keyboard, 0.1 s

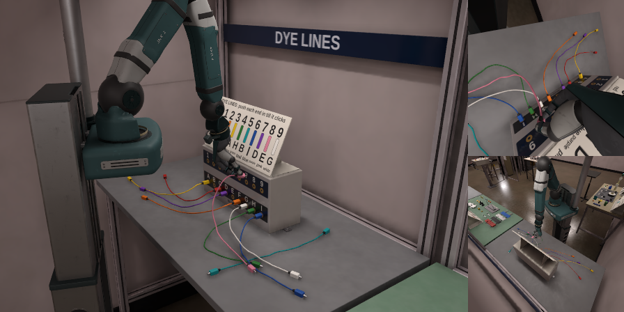R 4 530 1317, 66 72 -21, -47 61 64, 1, tips 15 36 124, 16 58 125, 6 45 62. Base. Camera 737, 0 34 94, 100 1 0

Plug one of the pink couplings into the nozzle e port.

> a12 f16 w18 q4 l1 x1
